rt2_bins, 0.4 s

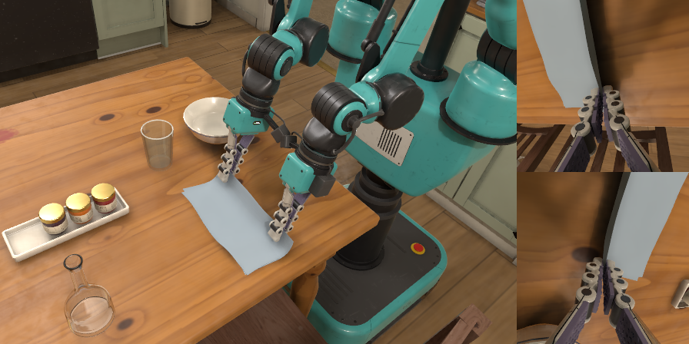R 504 -70 34, 31 -1 -95, 95 -3 31, 2. L 511 108 33, 32 -1 -95, -95 3 -32, 2. Camera 900 458 657, -49 -54 -68, -79 61 9

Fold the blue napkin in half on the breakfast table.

0 128 128 128 128 128 128 189 128 128 128 128 128 128 189
